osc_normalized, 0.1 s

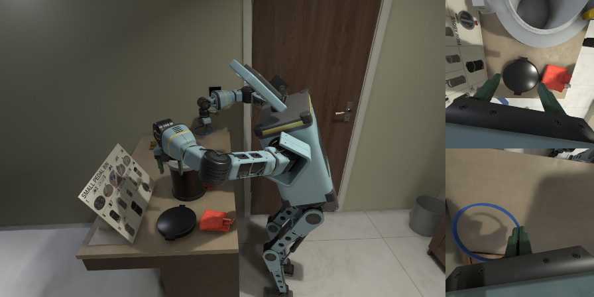R 561 -292 1001, 0 0 -100, -57 82 0, 2. L 514 332 1123, 0 1 -100, -100 -6 0, 78. Base. Camera 29 1190 1773, 24 -84 -50, -97 -25 -5

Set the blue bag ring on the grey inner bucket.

[-0.022, 0.143, 0.089, 0.006, 0.008, 0.203, 1.00, 0.000, 0.000, 0.000, 0.000, 0.000, 0.000, -0.42, 0.000, 0.000, 0.000]
